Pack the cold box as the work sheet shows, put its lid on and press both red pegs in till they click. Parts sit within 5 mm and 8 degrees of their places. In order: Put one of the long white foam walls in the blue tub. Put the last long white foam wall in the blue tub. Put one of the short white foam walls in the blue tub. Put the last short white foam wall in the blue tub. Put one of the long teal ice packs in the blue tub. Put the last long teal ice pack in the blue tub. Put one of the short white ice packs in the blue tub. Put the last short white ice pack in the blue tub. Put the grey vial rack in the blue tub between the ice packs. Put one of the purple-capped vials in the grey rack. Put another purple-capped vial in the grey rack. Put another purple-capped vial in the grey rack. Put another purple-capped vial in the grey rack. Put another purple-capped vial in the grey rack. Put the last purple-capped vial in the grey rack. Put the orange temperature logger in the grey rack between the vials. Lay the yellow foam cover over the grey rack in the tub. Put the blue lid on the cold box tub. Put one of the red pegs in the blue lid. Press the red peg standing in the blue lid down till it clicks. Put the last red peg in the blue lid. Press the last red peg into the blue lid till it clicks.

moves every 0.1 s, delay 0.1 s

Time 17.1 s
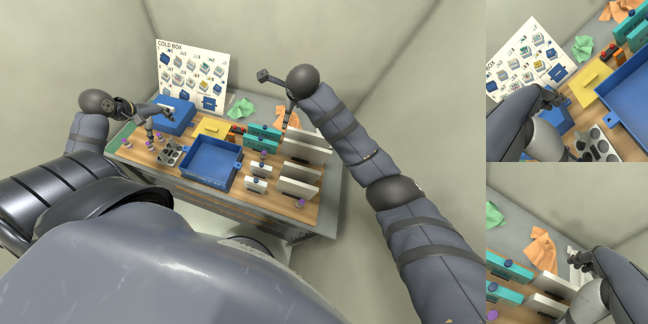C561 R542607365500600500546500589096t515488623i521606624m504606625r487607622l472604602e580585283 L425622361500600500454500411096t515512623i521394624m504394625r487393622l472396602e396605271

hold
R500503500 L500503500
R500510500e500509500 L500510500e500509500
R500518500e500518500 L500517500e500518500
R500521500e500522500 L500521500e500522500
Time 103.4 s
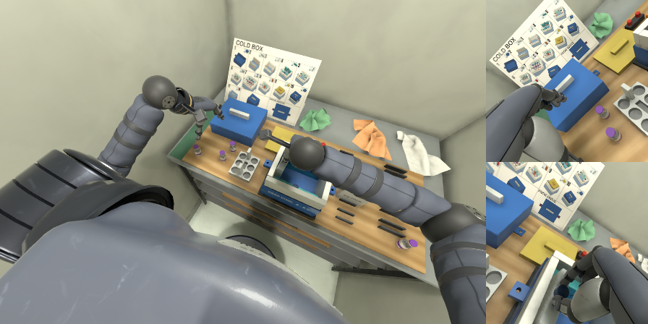C561 R539625332490599507547499588007t519530624i518559626m507545563r490543556l478541551e603586268 L473612356500600500439500421096t515512623i521394624m504394625r487393622l472396602e404606296

R498526500502500504500
R498523500
R498517499t501519494
R498508500
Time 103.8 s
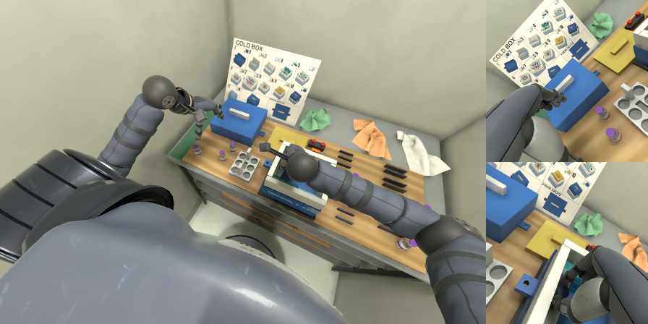C561 R538636332486599509547499588007t519530624i518559626m507545563r490543556l478541551e603592263 L472612356500600500439500421096t515512623i521394624m504394625r487393622l472396602e404606296

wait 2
Rt502515495i501484494
Rt501505499i500495499
R501499500t500499500i500501500
R501496500t500498500i500502500
R501483500t500497500i500503500e502491506
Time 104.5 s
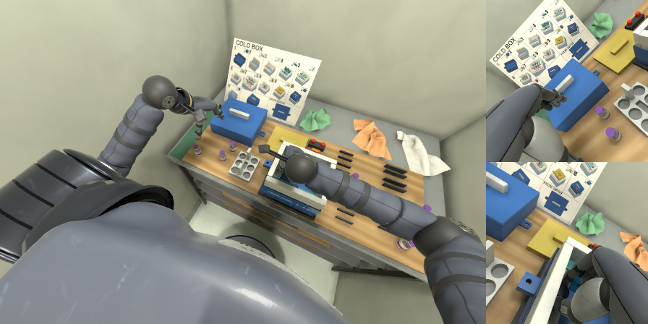C561 R538637332486599509547499588009t518529625i518560626m507545563r490543556l478541551e602593263 L472612356500600500439500421096t515512623i521394624m504394625r487393622l472396602e404606296

R500468500500499499500t500496500i500504500e504485510
R500459500499493498500t499490500i499513500m500499505r500498503l500499501e507478511
R501457500498486496500t498489499i498515499m500498507r500499503l500498505e511473510
R506459498497483494500t498492500i498511499m500498507r500498507l500499504e514471507
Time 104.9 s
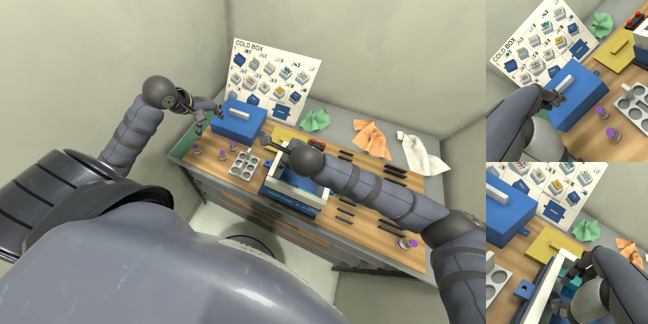C561 R538625332487599508543498590017t518524625i518567626m507544564r490543557l478541552e605587266 L472612356500600500439500421096t515512623i521394624m504394625r487393622l472396602e404606296

R510464496497482494500t498497500m500500506r500500504l500499503e517472501
R516471494498482494500i499501500r500500504l500500502e521474493
R521478492499482494500t499500500m500501503r500500502
R528486489499482494500r500500502l501500502
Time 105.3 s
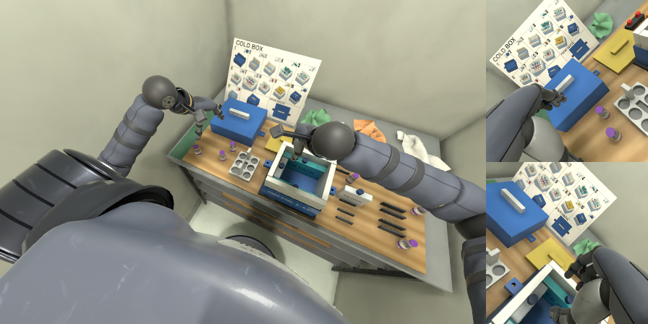C561 R543609330495600502517499598029t516516625i516577625m507543573r490541563l478540556e612575266 L473612356500600500439500421096t515512623i521394624m504394625r487393622l472396602e404606296

R534493488499482494500r500500502
R539499486500482494500l500500502
R543504485501482495500r500499501l500500502
R544506483501482495500e524487450
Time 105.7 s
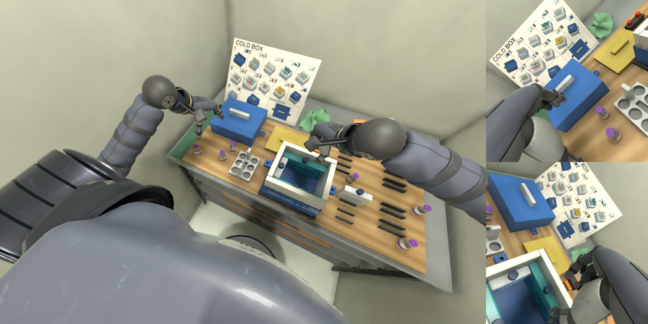C561 R557606325504600501490499599030t515516625i515578626m507543574r490541565l479539558e624568253 L472612356500600500439500421096t515512623i521394624m504394625r487393622l472396602e404606296

R543505481501482494500e520484451
R543504482502482494500
R543505483502482494500
R542507484502483494500
